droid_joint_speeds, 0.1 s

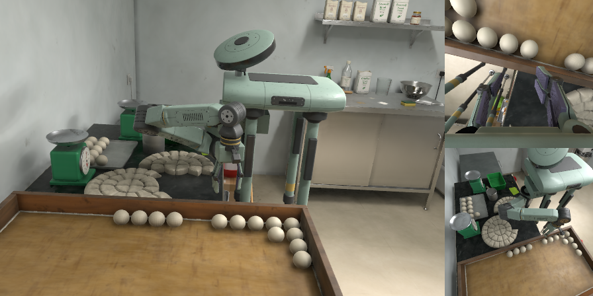R joints -33 114 -65 111 -58 103 48, 183 388 144, 0 -1 -100, 97 26 0, 64. Torso joints 618. Base. Camera 216 1521 717, -1 -93 -36, -100 -1 6

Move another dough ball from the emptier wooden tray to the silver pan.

[-0.81, -0.02, -0.25, -0.59, -0.22, 0.08, -0.90, 0.47, -0.007, 0.000, 0.000, 0.00]
